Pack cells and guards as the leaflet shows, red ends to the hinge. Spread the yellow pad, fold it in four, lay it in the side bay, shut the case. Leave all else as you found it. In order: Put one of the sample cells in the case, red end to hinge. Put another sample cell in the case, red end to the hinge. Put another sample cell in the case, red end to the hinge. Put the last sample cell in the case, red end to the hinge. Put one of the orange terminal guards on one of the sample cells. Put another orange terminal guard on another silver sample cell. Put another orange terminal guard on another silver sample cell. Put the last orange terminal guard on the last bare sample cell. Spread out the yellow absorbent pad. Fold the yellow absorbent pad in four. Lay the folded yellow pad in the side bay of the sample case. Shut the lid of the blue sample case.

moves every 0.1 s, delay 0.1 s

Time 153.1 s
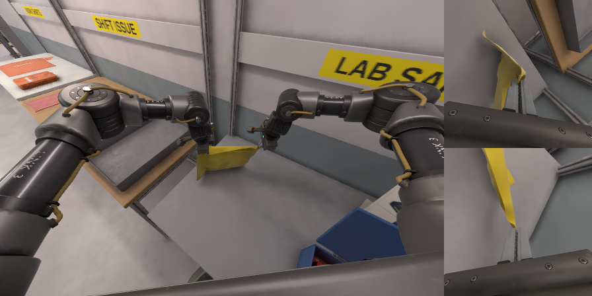C547 R548636375496593537490463592002e604551328 L479635369497592538491462592003e428550323 E494547

R507540443491500499500e508522496 L505542442491500499500e502518499
R506539441491500499500 L505541441491500499500e502524500
R506538442491500499500 L504539442491500500500
R506538443491500499500 L504538442490500500500
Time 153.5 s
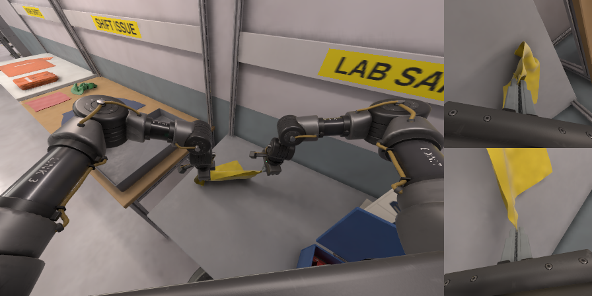C547 R551653351497597525490475596002e608561326 L481652344498597526490474596003e429558323 E494547

R506538443491500499500 L506539442490500499500
R505538443491500499500 L507540442491500499500
R505537445491500499500e497528494 L506538445492500499500
R504536446492500499500 L505536447492500499500
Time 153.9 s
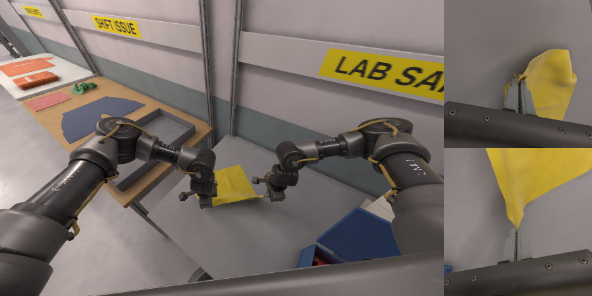C547 R553669327499599512490488599002e609573324 L484669320499599513490487599003e431573322 E494547

R503529456493500499500 L503530456493500499500
R503523465495500500540 L502525465495500500539e507524492
R502517474497500500500 L502519474496500500500e506517494
R501514478497500500500 L502515479497500500500e504514495
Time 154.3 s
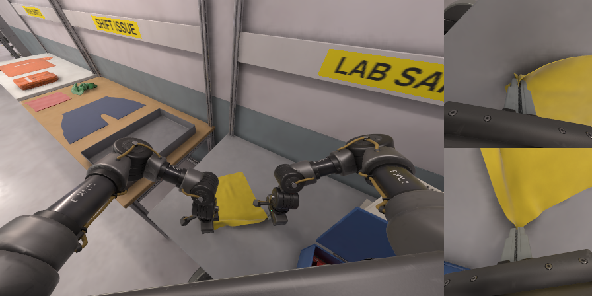C547 R555683307500600503490497599007e608585321 L485683300500600503490497599006e435587318 E494547

R500508486 L501508486
R500502492 L501501491
R500496491 L501495492
R501491489500500500506 L500490491500500500506
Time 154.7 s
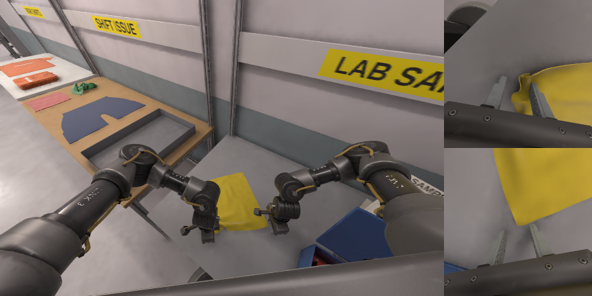C547 R555686301500600500490500599042e608589319 L486687294500600501490499599042e436591316 E494547

R503478494 L499477495
R504466500 L497466501e501468512
R503463505 L496464504e504459513
R502468506 L496469505e502464510
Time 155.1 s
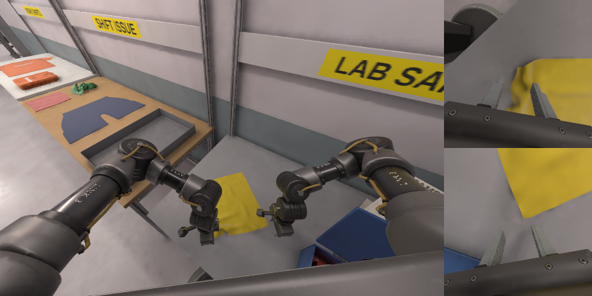C547 R557677298499600500489500599048e609584321 L486677292500600501490499599048e437584319 E494547

R502481504 L498481503e498480506
Le499494502
R500500500
hold
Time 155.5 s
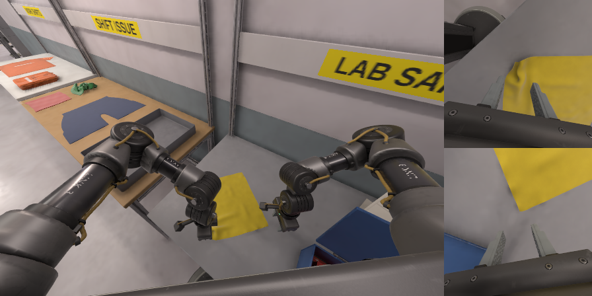C547 R557669300500600500490500599048e609577323 L485669293500600501490499599048e438575321 E494547

R499500502 L499500501
R495500511500499500500 L497500508500499500500
R489501524500498500500 L493499518500498500500
R482502540500497500500 L487499531499497499500
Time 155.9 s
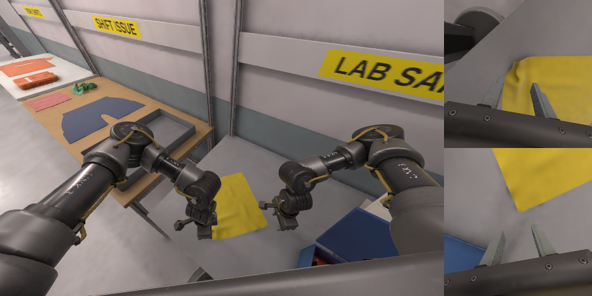C547 R556669302500600500489500599048e608576323 L484669295500600501489499599048e437575322 E494547

R477502553500496500500e481489512 L482500541500496499500
R475500559500496500500 L478501547500496500500
R476499559500496500500 L479500547500496500500
R478498559500496500500 L480499548500495500500e479489499
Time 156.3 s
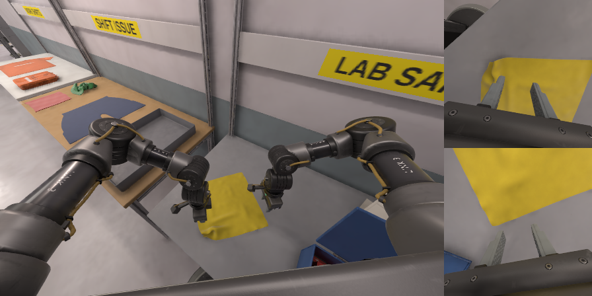C547 R548669322500600499484501599048e602573327 L477669310500600500484500599048e425571321 E494547

R478498557501495500500 L481498548500495500500e483489499
R477499558501495500500 L479499550500496500500e487491499
R476501559501496500500 L478501550500496500500e491493499
R476500558501496500500 L477501550501495500500
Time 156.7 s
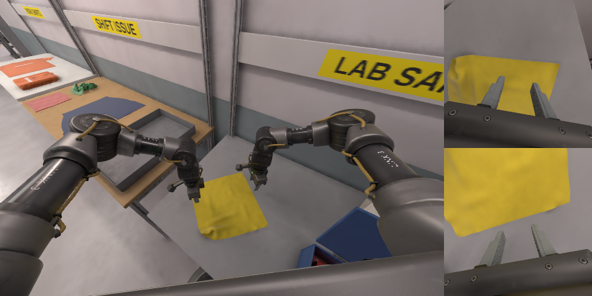C547 R538669347500600499477501597048e588570333 L468669331500600499478501597048e417567321 E494547

R478499555501496500500 L479500547501495500500
R483499545501497500500 L484499536
R488499531501498500500 L490499523500498500500
R494500516 L495500510
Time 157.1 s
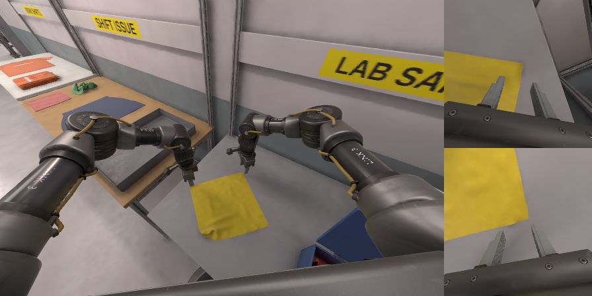C547 R529669370500600499472501596048e569570335 L460669350501600500472501596048e418566321 E494547

R498500505501499500500
hold
L501499500501500500500
hold
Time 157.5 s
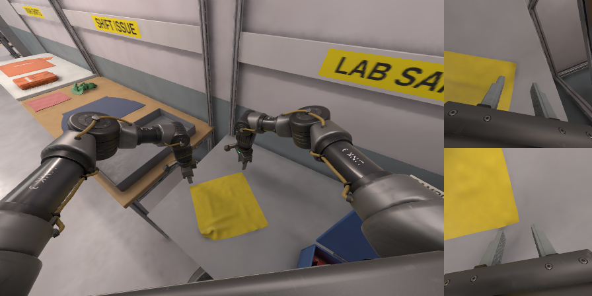C547 R527669374500600500470500595048e564571336 L458669353501600500471501596048e418567321 E494547

hold
R500510498499500499500 L501511497499500500500
R500522496498500499500 L503522493498500500500
R499532495498500499500 L504532491497500500500
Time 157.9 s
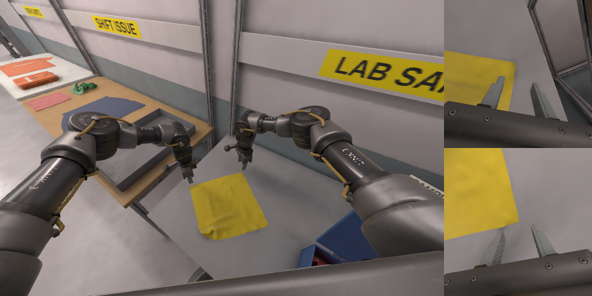C547 R527670374500600499470501595048e563572336 L458670353501600500471500596048e418568321 E494547

R499534496498500500500 L503535492498500499500
R500530497 L502531494
R500522499 L500523497500500500500
R499514499 L500514499e508508499
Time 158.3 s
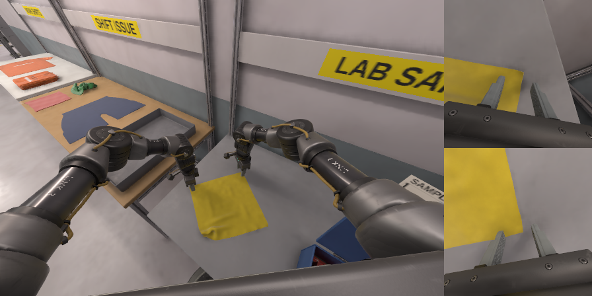C547 R527684372501600496470504595048e557582332 L460684350502600496471504596048e422578319 E494547

R501509500500500499490 L500509499500500500491
R501505498 L501504498
R501502495500500500481 L501503495500500500481
R501502494 L502503493
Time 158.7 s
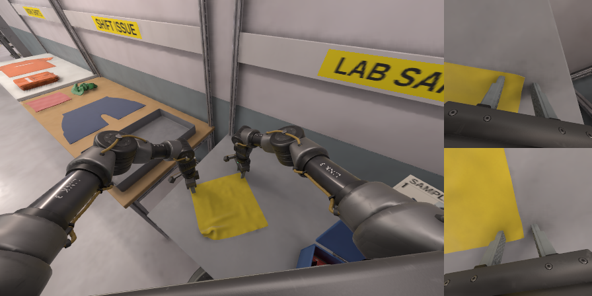C547 R527688373501600497470504595044e553585332 L460688350501600497471503596044e424581320 E494547

R502502494500500500490 L502502493499500500489
R502502493 L502503493
R502502494500500500490 L501503495500500500491
R502502494 L501503494
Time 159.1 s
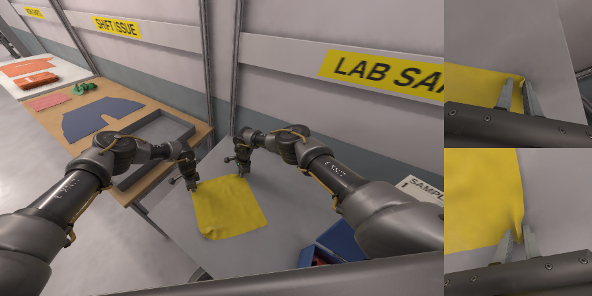C547 R527688370501600497470503595020e557585332 L460688348501600497471504596019e423581320 E494547

R502502495499500500495 L501504494500500500494
R502503494499500500495 L502504493500500500494
R502503495 L501505493
R502503496 L500505495
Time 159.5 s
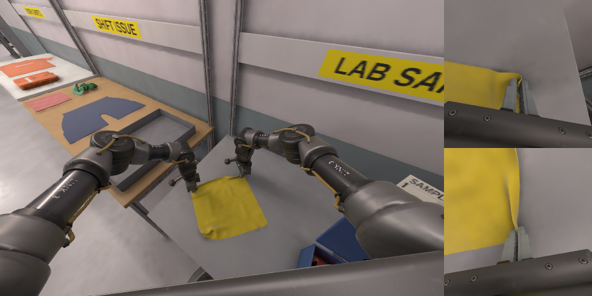C547 R528688368501600496470504595003e560584333 L461688346501600497471503596007e422581319 E494547

hold
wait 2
L499505498499500500500
hold
hold
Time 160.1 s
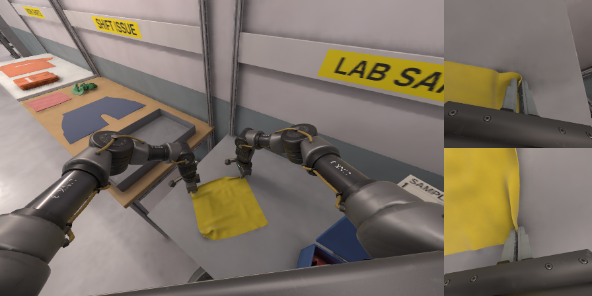C547 R528688367501600496470504595003e561584333 L462688345501600497471503596006e421581319 E494547

hold
R501502500502500500500e505497501 L499505499501500501500
R500500500503500501500 L499502499503500501500
R502491498503501501500 L500493499503501501500
R504478496501502501500 L501482499501502501490
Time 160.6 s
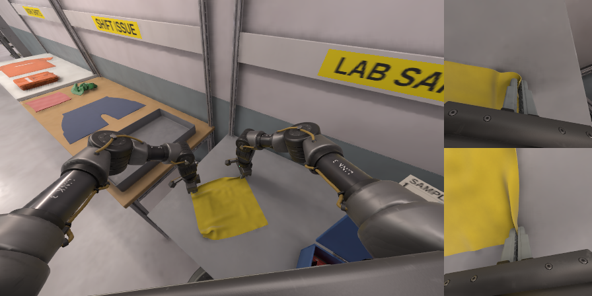C547 R528688367500600499470501595003e563583333 L462687344501600500471501596003e421580319 E494547

R507460494500503500500 L505463499500503500500
R509447491500504500500 L509447499500503500500e495462507
R511439493501505500500 L510437505501504501500e500452507
R512439499502505501500 L511435514502506501500
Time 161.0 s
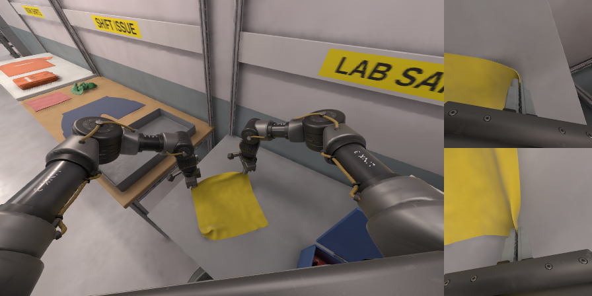C547 R531670364500600501475499597003e575573335 L464670344500600501475499597002e418570321 E494547

R511441513506504502500e524459500 L511438526506505502500
R510446525510503502500 L511445536510503502500
R508451535512503502500 L510453544513502502500
R507455542514503502500 L508458551515502503500
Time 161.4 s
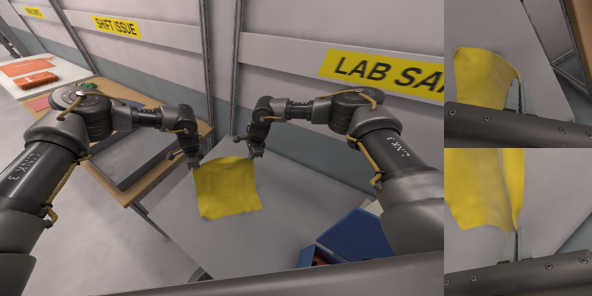C547 R536645371498599512481488597003e585556335 L469644357498599512481488598002e421551323 E494547

R507460546515503503500 L507462554516503503500e521476500
R508463549516502503500 L506465555517503503500e519479499
R509463550517502502500 L506466557517503502500e519484499
R510463549517503502500 L506466558517503502500
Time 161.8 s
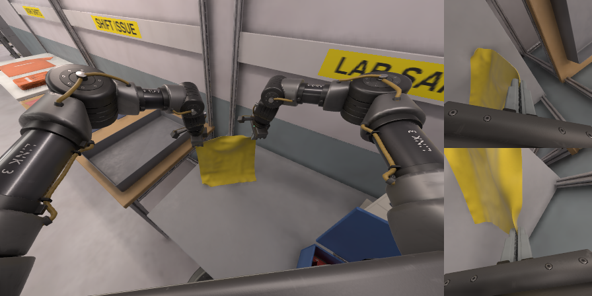C547 R539628391494594534485466593003e590547333 L472628380495594534486466593002e429541323 E494547

R508463548516503502500 L507465557517502502500
R507464547516503502500 L508465556517502502500
R505470539513502501500 L507471545514502502500
R503479527510501501500e498494500 L505479532510502501500
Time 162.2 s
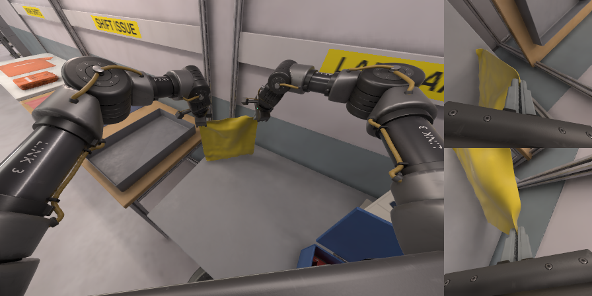C547 R542613411494584554490445583003e591542332 L475614403494584554490446583002e439538322 E494547

R501489514e499496500 L503489517506501500500
Re500498500 L500496506
hold
hold
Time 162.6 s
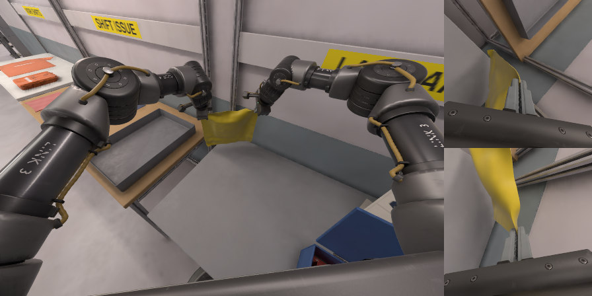C547 R543609416494580559491440580003e590541332 L476610409494580560492440580002e443538322 E494547

R500500500
hold
hold
hold
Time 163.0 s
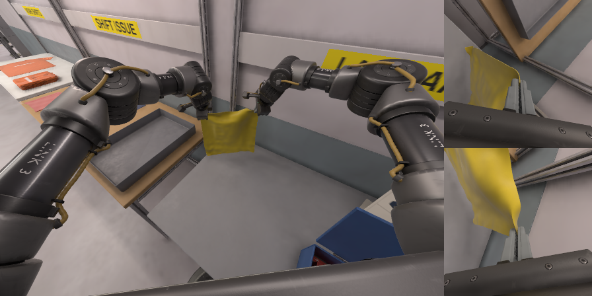C547 R543609416494580560491440580003e590541332 L476610409494580560492440580002e443538322 E494547

hold
hold
hold
hold
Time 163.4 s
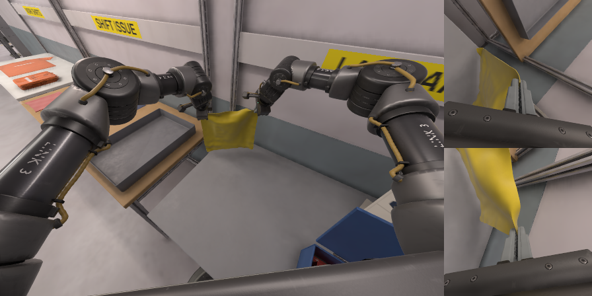C547 R543609416494580560491440580003e590541332 L476610409494580560492440580002e443538322 E494547

hold
hold
hold
hold
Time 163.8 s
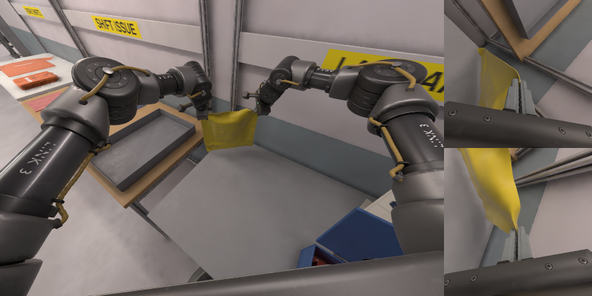C547 R543609416493580560491440580003e590541332 L476610409494580560492440580002e443538322 E494547

hold
hold
hold
hold
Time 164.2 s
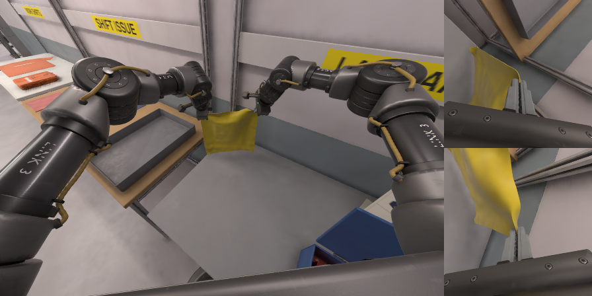C547 R543609416493580560491440580003e590541332 L476610409494580560492440580002e443538322 E494547

hold
hold
hold
hold
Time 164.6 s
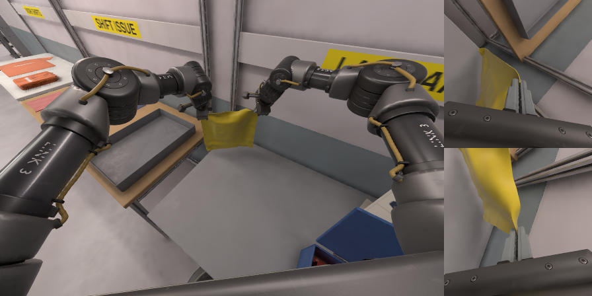C547 R543609416494580560491440580003e590541332 L476610409494580560492440580002e443538322 E494547

hold
hold
hold
hold
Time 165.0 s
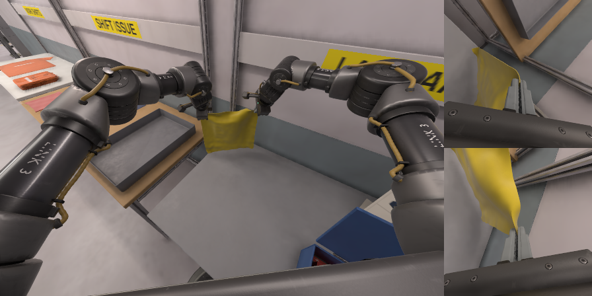C547 R543609416494580560491440580003e590541332 L476610409494580560492440580002e443538322 E494547

hold
hold
hold
hold
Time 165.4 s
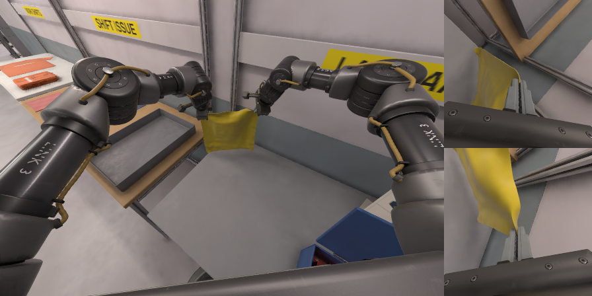C547 R543609416494580560491440580003e590541332 L476610409494580560492440580002e443538322 E494547

hold
hold
hold
hold
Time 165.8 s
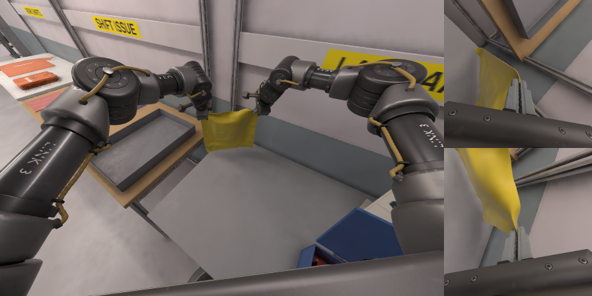C547 R543609416494580560491440580003e590541332 L476610409494580560492440580002e443538322 E494547

hold
hold
hold
hold
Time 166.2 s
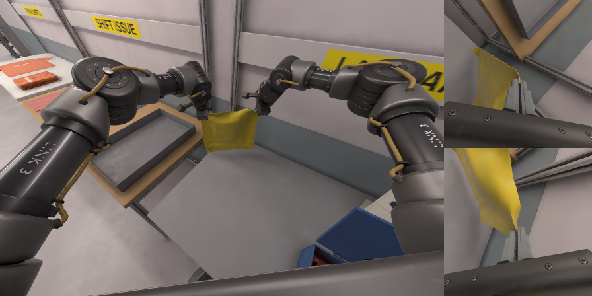C547 R543609416494580560491440580003e590541332 L476610409494580560492440580002e443538322 E494547

hold
hold
hold
R502507488498500500500 L501507487498500500500
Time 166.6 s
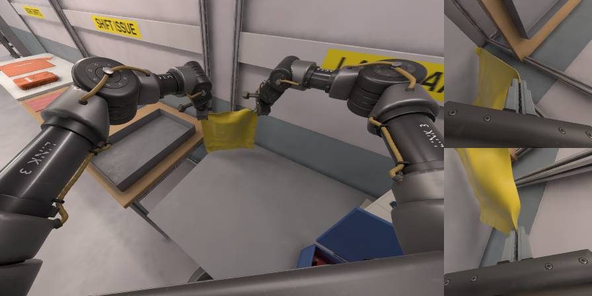C547 R543609416493580560491440580003e590541332 L476610409494580560492440580002e443538322 E494547

R504516474495500500500 L501515472495500500500
R507527458492501499500 L501524455491500500500e482497500
R507534447489501499500 L502531443489500499500e481500501
R508538441488500499500 L502535440488500499500e481506501
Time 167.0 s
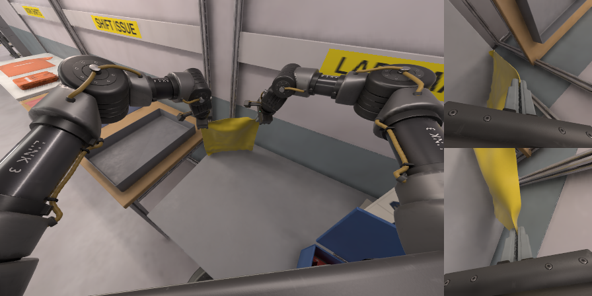C547 R545617403495585553491447584003e595542331 L476618395494585553491447584002e438537322 E494547

R508540440489500499500 L503538442488500499500e486513502
R507540442490500499500 L505538444489500499500e491515502
R507540444490500499500 L505539445490500499500e493518502
R507539442490500499500 L506540444490500499500e496521502
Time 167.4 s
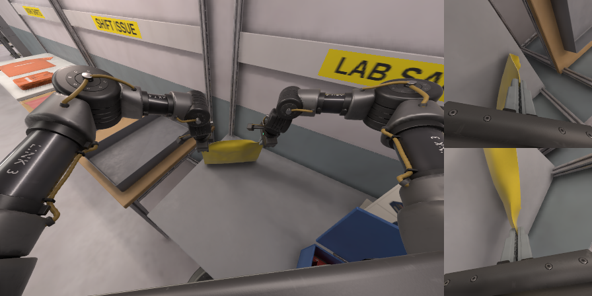C547 R548634378496592539490460591003e603549329 L478633371496592539491461591002e432541323 E494547

R506538441490500499500 L506542442491500500500e500526502
R505538442491500499500 L506541442491500500500e502527501
R505539444491500499500 L506539444491500499500e503527501
R504540445491500499500 L506538444490500499500
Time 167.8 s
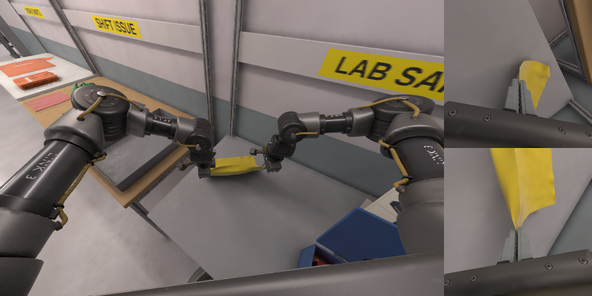C547 R551650354497596527490473596003e607557327 L481651347497596527490473596002e431551324 E494547

R503541445491500499500 L506538443491500499500
R503541445491500499500e500528497 L505538443491500499500
R504540443491500499500e498529496 L505538443491500499500
R504538444491500499500e500531494 L505537445491500499500
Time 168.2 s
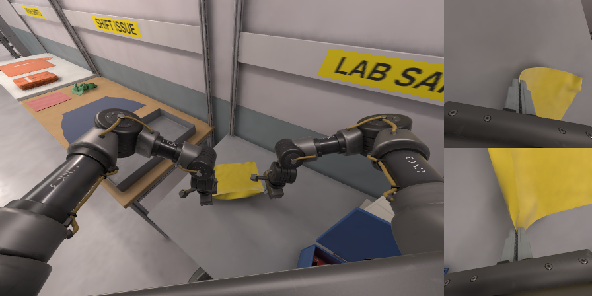C547 R553668330499599514490486598003e607570325 L483667322499599514490486598002e433566323 E494547

R504535446492500500500e500532491 L505536447492500499500
R504528456493500500500 L505529456493500500500
R504522466495500500539 L504522466495500500540
R503518473496499499500 L502518473496500499500
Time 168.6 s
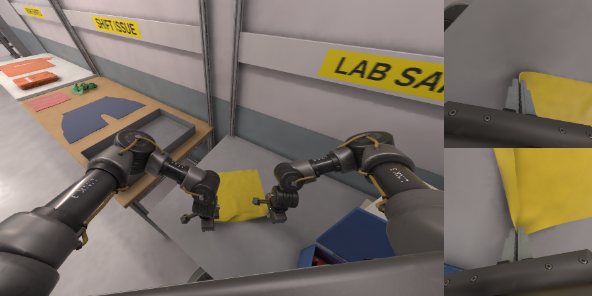C547 R554682309499600504490496599003e607582322 L486681302499600504490496599002e437581320 E494547

R502514478 L501515478497500499500e504514495
R501508486499500500500 L500508486
R501502491 L501502491
R502496491 L501496491
